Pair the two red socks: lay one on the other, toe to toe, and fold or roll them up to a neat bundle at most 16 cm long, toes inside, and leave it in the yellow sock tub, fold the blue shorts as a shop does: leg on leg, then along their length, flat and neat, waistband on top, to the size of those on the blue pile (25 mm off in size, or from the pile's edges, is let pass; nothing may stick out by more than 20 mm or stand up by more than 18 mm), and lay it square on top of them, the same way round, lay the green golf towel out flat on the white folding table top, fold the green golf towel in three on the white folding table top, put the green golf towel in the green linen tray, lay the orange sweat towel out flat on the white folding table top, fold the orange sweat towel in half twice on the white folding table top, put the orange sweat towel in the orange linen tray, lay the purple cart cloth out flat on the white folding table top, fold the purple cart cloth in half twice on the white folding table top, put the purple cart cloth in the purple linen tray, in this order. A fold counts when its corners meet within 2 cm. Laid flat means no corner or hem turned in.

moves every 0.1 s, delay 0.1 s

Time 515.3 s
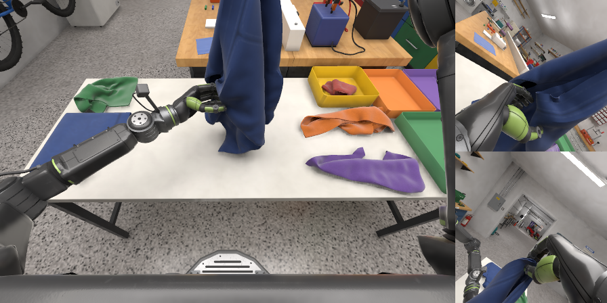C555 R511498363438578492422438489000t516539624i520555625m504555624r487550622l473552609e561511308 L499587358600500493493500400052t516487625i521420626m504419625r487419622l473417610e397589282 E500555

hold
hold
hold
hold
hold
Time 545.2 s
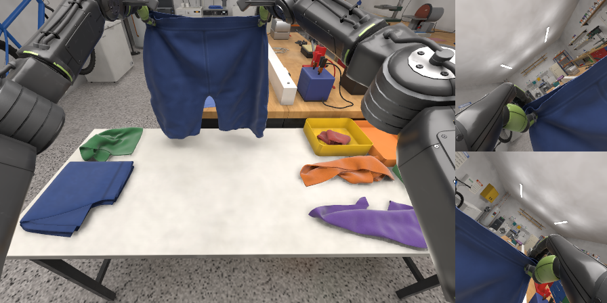C542 R527522428492571570492429570000t516541623i521555625m504554624r487550622l473552609e561524308 L445522428507571570493571430000t516458623i522444625m504446625r487450622l472448609e427535308 E500542

hold
hold
hold
hold
hold
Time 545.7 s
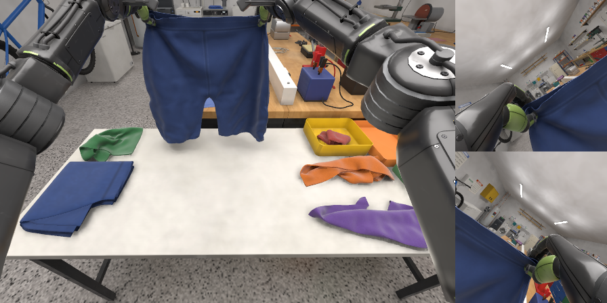C542 R527522428492571570492429570000t516541623i521555625m504554624r487550622l473552609e561524308 L445522428507571570493571430000t516458623i522444625m504446625r487450622l472448609e427535308 E500542

hold
hold
hold
hold
hold
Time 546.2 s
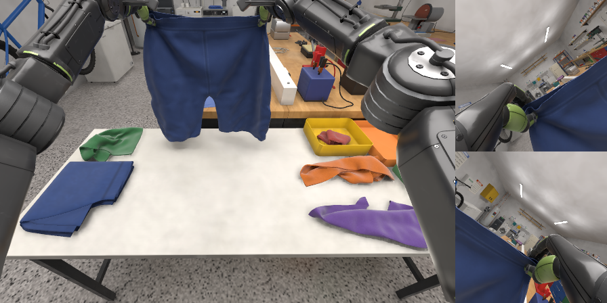C542 R527522428492571570492429570000t516541623i521555625m504554624r487550622l473552609e561524308 L445522428507571570493571430000t516458623i522444625m504446625r487450622l472448609e427535308 E500542

hold
hold
hold
hold
hold
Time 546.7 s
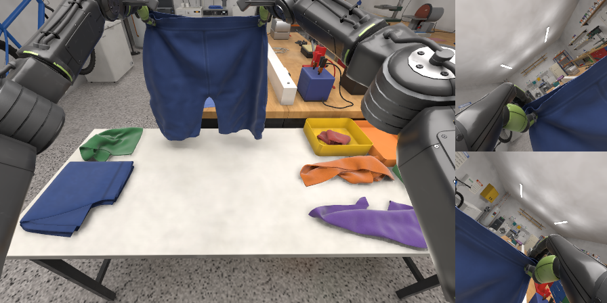C542 R527522428492571570492429570000t516541623i521555625m504554624r487550622l473552609e561524308 L445522428507571570493571430000t516458623i522444625m504446625r487450622l472448609e427535308 E500542

hold
hold
hold
hold
hold
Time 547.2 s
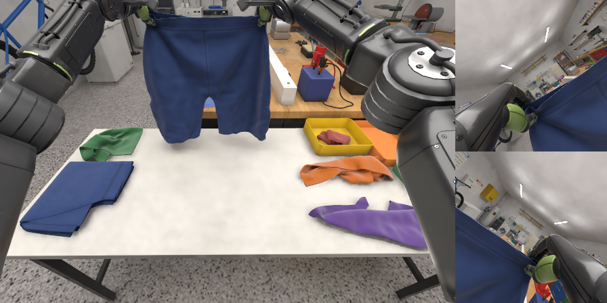C542 R527522428492571570492429570000t516541623i521555625m504554624r487550622l473552609e561524308 L445522428507571570493571430000t516458623i522444625m504446625r487450622l472448609e427535308 E500542

hold
hold
hold
hold
hold
